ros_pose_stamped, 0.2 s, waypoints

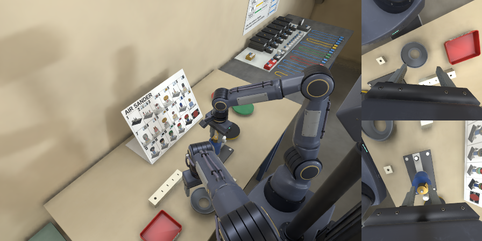R 405 -116 156, 0 -1 -100, 99 -14 0, 33. L 320 133 150, 0 0 -100, 48 88 0, 77. Base. Camera 89 508 969, 44 -54 -72, -77 -63 -1
right_pose: {position: {x: 0.4047, y: -0.1163, z: 0.1561}, orientation: {x: 0.756, y: 0.654, z: -0.001, w: 0.004}}
right_gripper: {position: 0.0331}
left_pose: {position: {x: 0.3196, y: 0.1326, z: 0.1501}, orientation: {x: -0.247, y: -0.969, z: 0.001, w: 0.001}}
left_gripper: {position: 0.0772}
base: {forward: 0.0000, left: 0.0000, turn_left: 0.000}

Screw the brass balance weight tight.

right_pose: {position: {x: 0.4047, y: -0.1162, z: 0.1565}, orientation: {x: 0.565, y: 0.825, z: -0.003, w: 0.003}}
left_pose: {position: {x: 0.3196, y: 0.1328, z: 0.1501}, orientation: {x: -0.247, y: -0.969, z: 0.001, w: 0.001}}
